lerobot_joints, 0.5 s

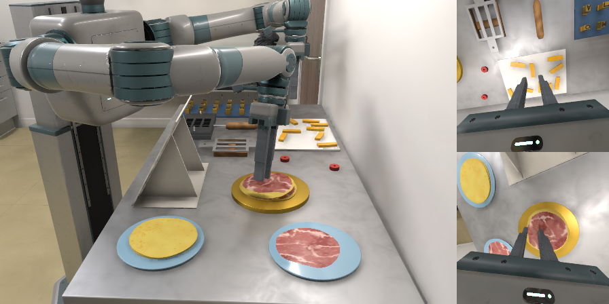R joints 95 17 -97 94 -90 100 -104, 606 -88 62, 0 -28 -96, 0 96 -28, 28. L joints 99 59 -86 114 -82 98 -101, 534 331 142, 0 0 -100, -38 92 0, 31. Torso joints 655. Camera 913 -831 478, -43 81 -41, 89 46 -2
{"right_j1.pos": 95.1, "right_j2.pos": 17.1, "right_j3.pos": -96.8, "right_j4.pos": 93.6, "right_j5.pos": -89.8, "right_j6.pos": 100.1, "right_j7.pos": -104.0, "right_grip.pos": 22, "left_j1.pos": 98.8, "left_j2.pos": 58.8, "left_j3.pos": -86.4, "left_j4.pos": 114.4, "left_j5.pos": -81.5, "left_j6.pos": 97.9, "left_j7.pos": -101.1, "left_grip.pos": 24, "t1.pos": 655.4}

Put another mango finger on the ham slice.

{"right_j1.pos": 95.9, "right_j2.pos": 22.3, "right_j3.pos": -93.3, "right_j4.pos": 96.2, "right_j5.pos": -87.6, "right_j6.pos": 98.0, "right_j7.pos": -106.4, "right_grip.pos": 22, "left_j1.pos": 98.8, "left_j2.pos": 58.9, "left_j3.pos": -86.4, "left_j4.pos": 114.4, "left_j5.pos": -81.6, "left_j6.pos": 97.9, "left_j7.pos": -101.2, "left_grip.pos": 24, "t1.pos": 655.4}
